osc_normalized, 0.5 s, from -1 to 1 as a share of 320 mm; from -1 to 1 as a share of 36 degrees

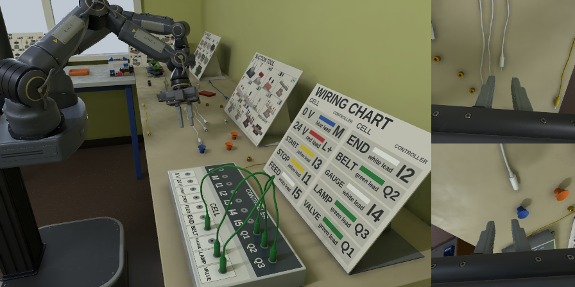R 530 -145 865, 2 -47 -88, 92 -34 20, 26. L 586 233 922, 0 0 -100, -100 3 0, 26. Base. Camera 364 -1171 1267, 23 88 -42, 97 -26 0

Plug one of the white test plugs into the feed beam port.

[0.091, 0.012, -0.038, -0.353, 0.256, 0.253, 0.53, 0.000, 0.000, 0.000, 0.000, 0.000, 0.000, 0.53, 0.000, 0.000, 0.000]
